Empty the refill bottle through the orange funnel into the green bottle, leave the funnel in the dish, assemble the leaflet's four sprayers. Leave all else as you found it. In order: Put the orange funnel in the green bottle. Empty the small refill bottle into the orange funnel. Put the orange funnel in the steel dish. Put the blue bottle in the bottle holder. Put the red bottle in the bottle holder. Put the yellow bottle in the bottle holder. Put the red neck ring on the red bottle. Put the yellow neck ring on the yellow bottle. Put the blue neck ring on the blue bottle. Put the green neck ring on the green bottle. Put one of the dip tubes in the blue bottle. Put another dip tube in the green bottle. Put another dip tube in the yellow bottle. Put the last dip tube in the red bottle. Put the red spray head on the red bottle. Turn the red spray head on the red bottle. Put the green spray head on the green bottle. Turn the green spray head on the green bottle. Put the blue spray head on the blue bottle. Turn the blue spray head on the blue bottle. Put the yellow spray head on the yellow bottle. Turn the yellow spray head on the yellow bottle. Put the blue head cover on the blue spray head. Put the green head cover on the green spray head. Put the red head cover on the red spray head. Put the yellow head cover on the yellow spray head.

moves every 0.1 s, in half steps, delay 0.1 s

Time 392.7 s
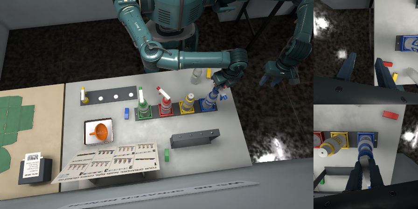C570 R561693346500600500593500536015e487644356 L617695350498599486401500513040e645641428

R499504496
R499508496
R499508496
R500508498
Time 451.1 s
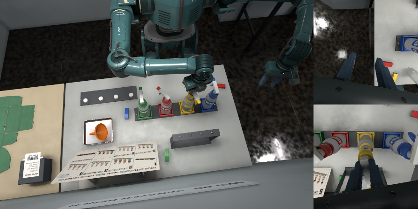C570 R532694341500600500593500536015e458647349 L617695350498599486401500513040e645642428

hold
hold
hold
hold
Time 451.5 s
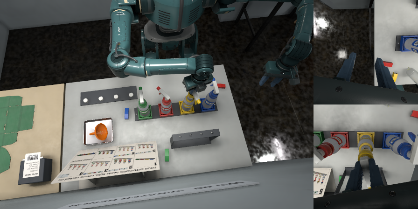C570 R532694341500600500593500536015e458647349 L617695350498599486401500513040e645642428

R498502502
R498506502
R500510500
R502510500
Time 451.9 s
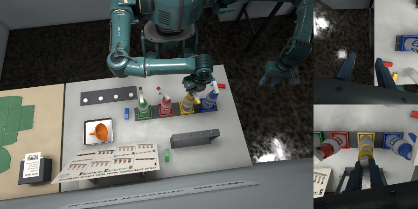C570 R532695342500600500593500536015e457647349 L617695350498599486401500513040e645642428

R502508500
R500506500
R500508500
R500508500
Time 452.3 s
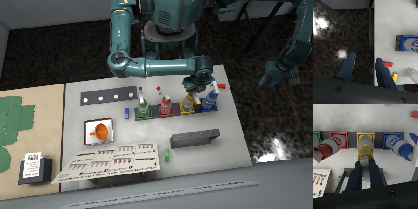C570 R532696342500600500593500536015e458648349 L617695350498599486401500513040e645642428

R500508500
R500508500
R500510500
R500508500
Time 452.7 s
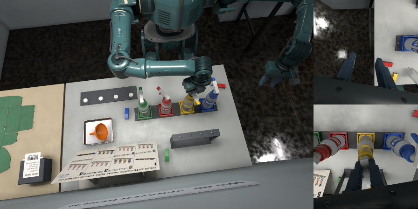C570 R532698342500600500593500536015e458649349 L617695350498599486401500513040e645642428

R500508500
R500508500
R500508500
R500506500
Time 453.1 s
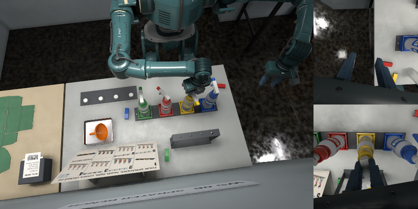C570 R532700342500600500593500536015e457650349 L617695350498599486401500513040e645642428

R500506500
R500508500
R500508498
R500508498
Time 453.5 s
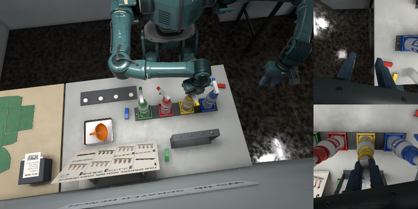C570 R532702342500600500593500536015e457650349 L617695350498599486401500513040e645642428

R500508500
R500508500
R500500500
hold
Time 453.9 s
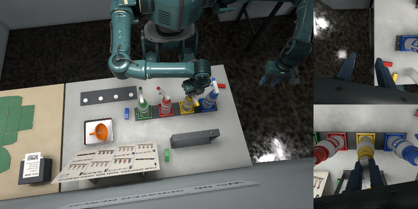C570 R532702342500600500593500536015e457651349 L617694350498599486401500513040e645642428

hold
hold
hold
hold
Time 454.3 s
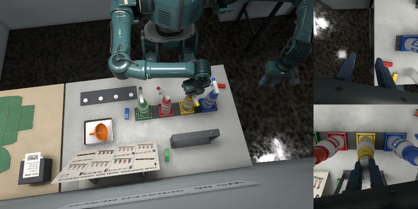C570 R532702341500600500593500536015e457651349 L617695350498599486401500513040e645642428

hold
hold
hold
hold
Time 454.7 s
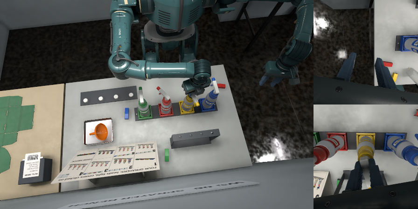C570 R532702341500600500593500536015e457651349 L617695350498599486401500513040e645642428

R500500500500502500500
R500502500500512500500
R500502500500520500500
R500504500500514500500
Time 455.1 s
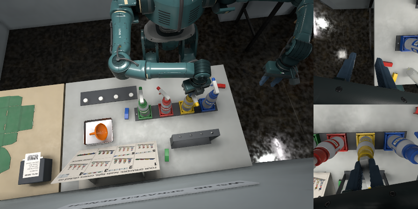C570 R532702341500600500595500531015e457651349 L617695350498599486401500513040e645642428

R500504500500510500500
R500504500500524500500
R500504500500542500500
R500504500500552500500
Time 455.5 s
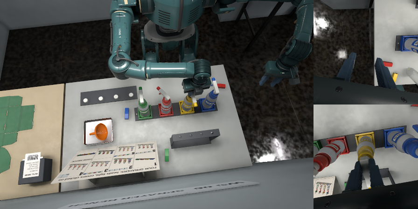C570 R532702342500600500599500516015e457651349 L617695350498599486401500513040e645642428

R500504500500556500500
R500504500500556500500
R500502500500556500500
R500504500500556500500
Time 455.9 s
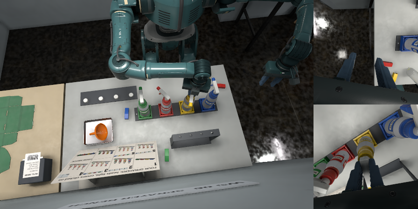C570 R532702342500600500597500476015e458651349 L617695350498599486401500513040e645642428

R500504500500556500500
R500502500500556500500
R500502500500554498500
R500504500500554498500
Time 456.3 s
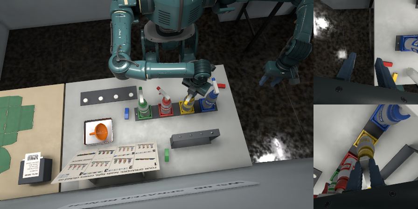C570 R532702342500600500580500440015e458652349 L617695350498599486401500513040e645642428

R500502500500556500500
R502502498500556500500
R502502498500556500500
R500504500500554498500
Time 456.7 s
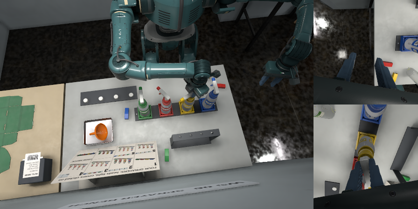C570 R532702342500600500550500413015e458652349 L617695350498599486401500513040e645642428

R500502500498554498500
R502502500498556500500
R502502498500556500500
R500504498500554498500
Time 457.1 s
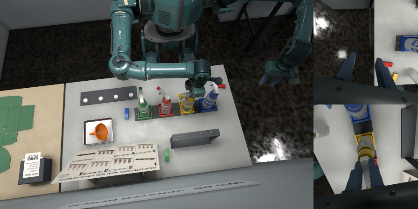C570 R532702342500600500511500401015e458653349 L617695350498599486401500513040e645642428

R500502498498554498500
R502502500498556500500
R502502498498556500500
R500504498498554498500
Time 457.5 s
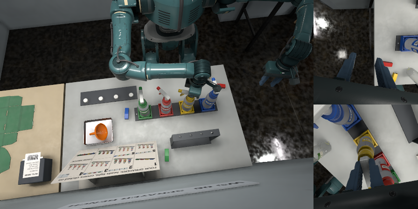C570 R532702342500600500471500404015e458653349 L617695350498599486401500513040e645642428

R500504498498554498500
R500502498498554500500
R502502498498556500500
R500502498498556500500
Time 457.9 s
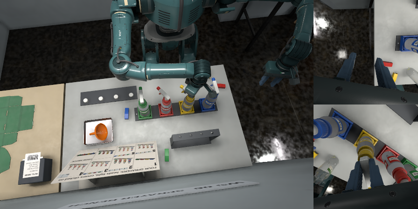C570 R532702342500600500436500423015e458654349 L617695350498599486401500513040e645642428

R500502498498554500500
R500502498498554500500
R500502498498556500500
R500504498498556500500
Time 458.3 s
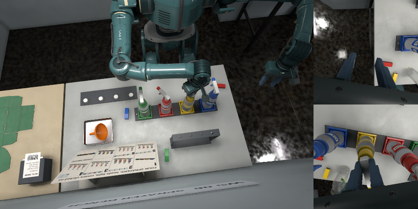C570 R532703342500600500411500455015e458655349 L617695350498599486401500513040e645642428

R500502498498554500500
R500502498498554500500
R500502498498554500500
R500504498498554500500
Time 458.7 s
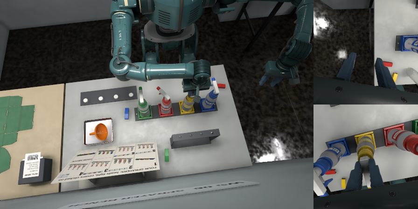C570 R532703342500600500400500493015e458655349 L617695350498599486401500513040e645642428

R500502498498556500500
R500502498498556500500
R500502498498554500500
R500504498498554500500
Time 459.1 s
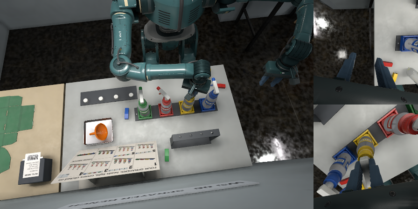C570 R532703342500600500406500533015e458656349 L617695350498599486401500513040e645642428

R500502498498554500500
R500502498500554500500
R500502498500556500500
R500504498498556500500
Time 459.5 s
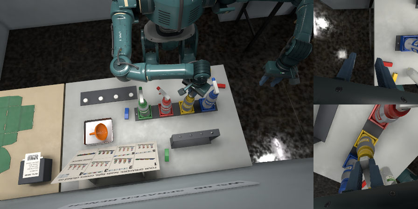C570 R532703341500600500426500567015e458657349 L617695350498599486401500513040e645642428

R500504500498554500500
R500502498498554500500
R500502498500554500500
R500502498500544500500
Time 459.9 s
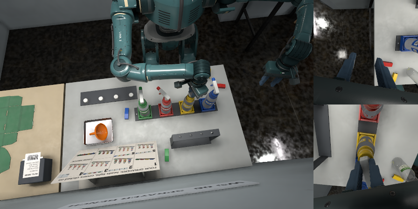C570 R532703341500600500459500591015e458658349 L617695350498599486401500513040e645642428

R500502500498532500500
R500502500498516500500
hold
R500502498500500500500
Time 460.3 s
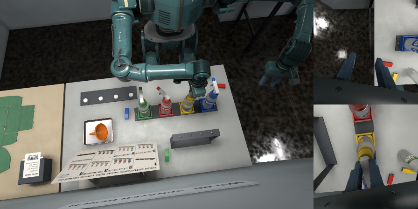C570 R532703341500600500477500597015e458659350 L617695350498599486401500513040e645642428

hold
hold
hold
hold
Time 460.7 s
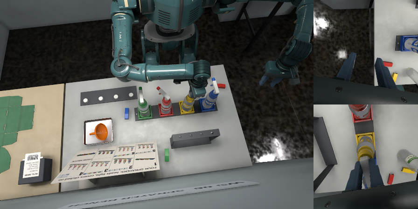C570 R532703341500600500477500597015e458659350 L617695350498599486401500513040e645642428

hold
hold
hold
hold
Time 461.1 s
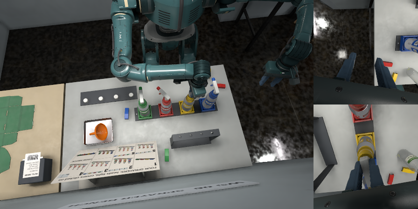C570 R532703341500600500477500597015e458659350 L617695350498599486401500513040e645642428

hold
hold
hold
hold
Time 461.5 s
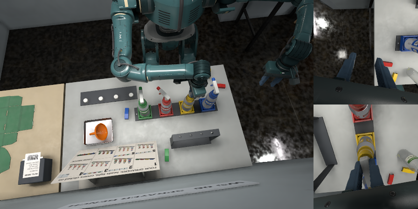C570 R532703341500600500477500597015e458659350 L617695350498599486401500513040e645642428

hold
hold
hold
hold
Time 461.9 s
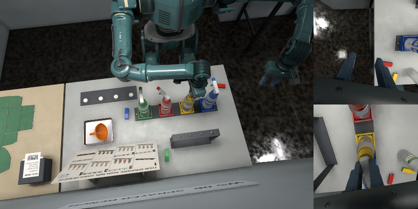C570 R532703341500600500477500597015e458659350 L617695350498599486401500513040e645642428

hold
hold
hold
hold
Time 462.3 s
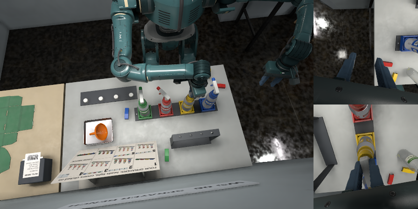C570 R532703341500600500477500597015e458659350 L617695350498599486401500513040e645642428

hold
hold
hold
hold
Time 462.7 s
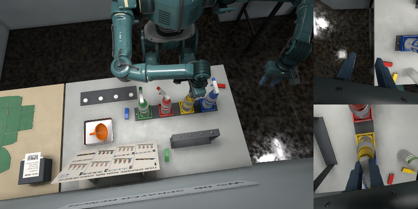C570 R532703341500600500477500597015e458659350 L617695350498599486401500513040e645642428

hold
hold
hold
hold
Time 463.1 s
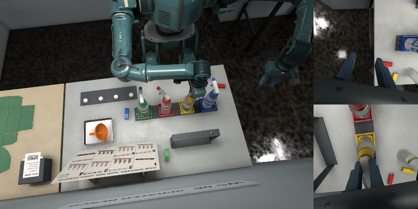C570 R532703341500600500477500597015e458659350 L617695350498599486401500513040e645642428

hold
hold
hold
hold
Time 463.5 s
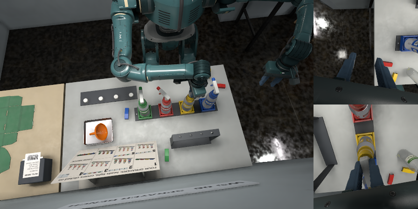C570 R532703341500600500477500597015e458659350 L617695350498599486401500513040e645642428

hold
hold
hold
hold
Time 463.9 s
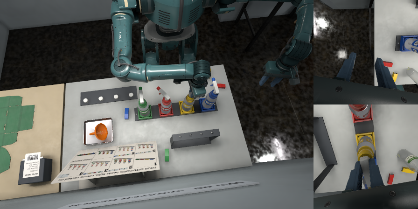C570 R532703341500600500477500597015e458659350 L617695350498599486401500513040e645642428

hold
hold
R500502500500500500535
hold
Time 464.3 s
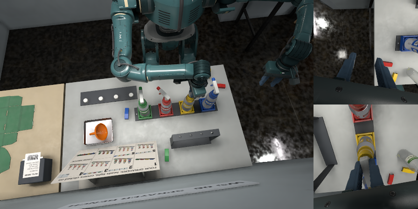C570 R532703341500600500477500597015e458659350 L617695350498599486401500513040e645642428

hold
hold
R500500500
hold
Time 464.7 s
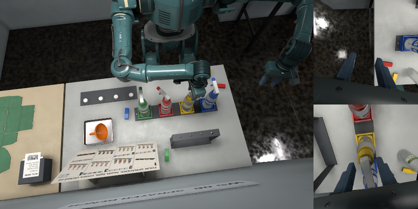C570 R532703341500600500478500597048e458659350 L617695350498599486401500513040e645642428

hold
R498490500
R498476500
R500464500
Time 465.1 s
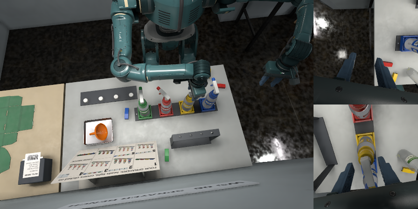C570 R532702341500600500477500597050e458658350 L617695350498599486401500513040e645642428

R500458500
R500466500498472500500
R500484500500432500500
R500498500500404502500
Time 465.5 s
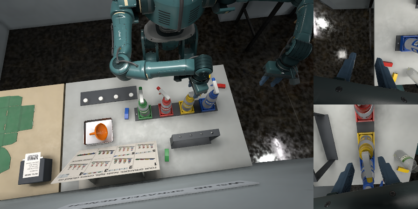C570 R532694341500600499464501593050e458654349 L617695350498599486401500513040e645642428

R500502500500396500500
R502502502500394500500
R500500500500394500500
R500500500500394500500
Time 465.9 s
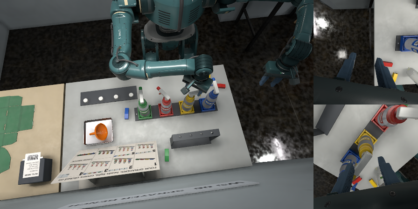C570 R532695342500600500410500543050e458653349 L617695350498599486401500513040e645642428

R500500498500396500500
R500500500500394500500
R500500500498394500500
R500500500498394500500
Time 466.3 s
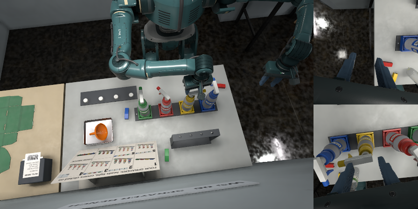C570 R532695342500600500406500467050e458652349 L617695350498599486401500513040e645642428

R500500500500396500500
R502500500502396500500
R500500500500394500500
R500500500500394500500
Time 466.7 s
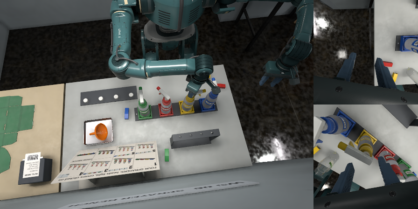C570 R532695342500600500455500411050e458651349 L617695350498599486401500513040e645642428

R500500500500394500500
R500500500500394500500
R500500500500394500500
R500500500500396500500
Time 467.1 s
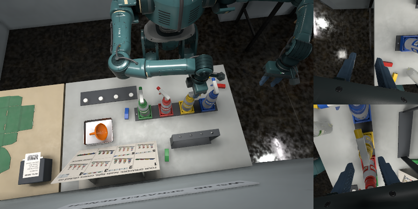C570 R532695342500600500530500405050e458650349 L617695350498599486401500513040e645642428

R500500500500396500500
R502500500500394500500
R500500500500394500500
R500500500500394500500
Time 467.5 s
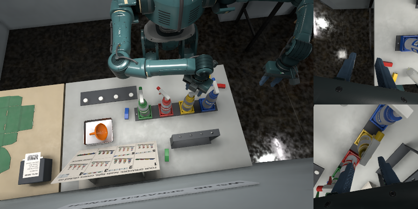C570 R532695342500600500588500453050e458649349 L617695350498599486401500513040e645642428

R500500500500394500500
R500500500500394500500
R500502500500394500500
R500500500500396500500
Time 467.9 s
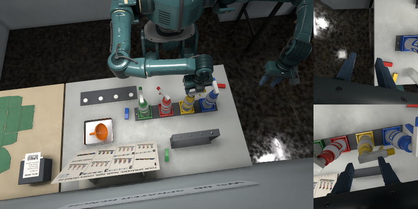C570 R532695341500600500596500528050e458649349 L617695350498599486401500513040e645642428

R500500500500396500500
R498500500500394500500
R498500500500394500500
R500500500498422500500
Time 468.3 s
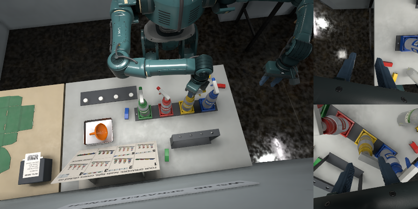C570 R532695341500600500549500587050e458648349 L617695350498599486401500513040e645642428

R500500500498464500500
hold
R500500498500500500500
hold
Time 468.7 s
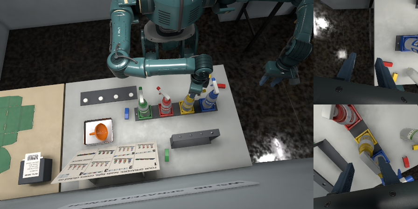C570 R532695341500600499526500597050e457648349 L617695350498599486401500513040e645642428

hold
hold
hold
hold
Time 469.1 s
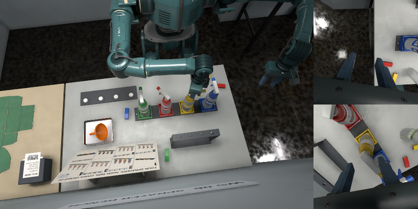C570 R532695341500600499526500597050e457648349 L617695350498599486401500513040e645642428

hold
hold
hold
hold
